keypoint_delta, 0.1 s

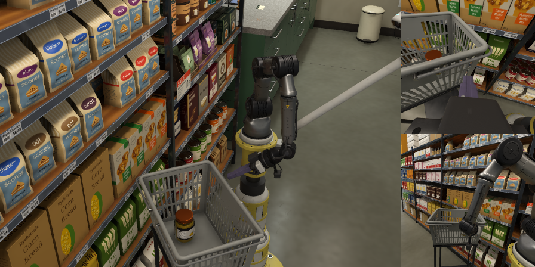R 120 1033 1371, -81 57 11, 13 0 99, 0. Camera 1899, 0 53 85, 100 -1 0

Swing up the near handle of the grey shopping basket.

R489502495500500496502500505
